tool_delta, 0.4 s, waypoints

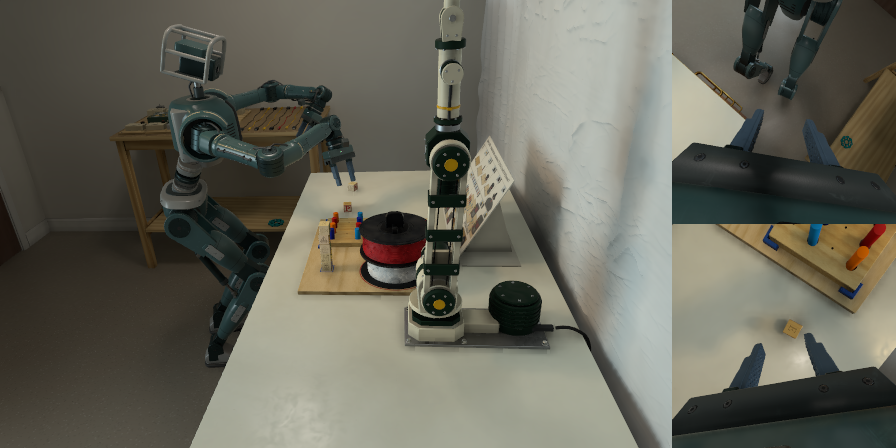R -6 676 1758, 21 94 -28, -77 -1 -63, 56. L -193 633 2214, -52 82 -23, -40 0 91, 56. Base. Camera 786, -3 44 90, 100 6 0

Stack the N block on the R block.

R387382492512500470500 L500500500 B500500500
